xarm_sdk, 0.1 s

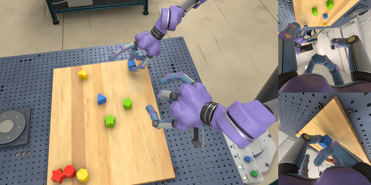R 593 -519 70, 56 -23 -79, 42 90 3, 28, tips 0 -23 180, -26 0 113, 0 25 180, -109 0 179. L 755 -198 307, 6 -88 -47, 86 28 -42, 70, tips 0 45 178, 110 0 179, 0 -44 179, 26 0 114. Camera 1074 81 899, -39 -44 -81, -75 66 0
right.set_servo_cartesian([592.5, -519.4, 70.1, 177.6, 37.3, 153.4])
right.set_gripper_position(123)
right.move_thumb(0.0, -23.1, 180.2)
right.move_index(-25.6, -0.1, 113.3)
right.move_middle(0.0, 24.8, 179.9)
right.move_ring(-109.5, 0.0, 179.0)
left.set_servo_cartesian([755.5, -198.0, 307.5, -138.0, 51.0, 143.0])
left.set_gripper_position(304)
left.move_thumb(0.0, 45.0, 178.4)
left.move_index(109.8, 0.0, 178.8)
left.move_middle(0.1, -44.4, 178.8)
left.move_ring(26.2, 0.0, 113.9)

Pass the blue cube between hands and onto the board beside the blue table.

right.set_servo_cartesian([591.8, -520.3, 62.0, 178.2, 38.0, 153.7])
right.set_gripper_position(59)
right.move_thumb(0.0, -14.3, 175.9)
right.move_index(-25.6, -0.1, 114.1)
right.move_middle(0.0, 11.6, 173.8)
right.move_ring(-109.3, -0.1, 179.0)
left.set_gripper_position(303)
left.move_thumb(0.0, 44.6, 178.2)
left.move_middle(0.1, -44.5, 178.9)
left.move_ring(26.2, 0.0, 113.6)
